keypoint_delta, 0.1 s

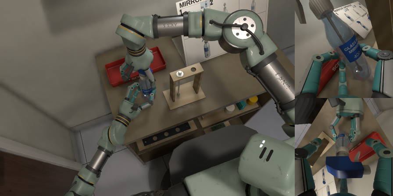R -88 684 415, 0 100 0, -57 0 82, 121, tips 0 -68 147, 59 34 146, -59 34 147. L -102 796 418, 48 0 88, 88 0 -48, 42, tips 0 51 146, 10 -14 143, -14 -14 143. Base. Camera 883, -9 90 42, 99 10 0

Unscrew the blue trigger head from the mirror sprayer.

R501499500498500493501500506t500499500i499500500m500500500 L500500500486501508512501493t500459487i501528491m497524494 B500500500
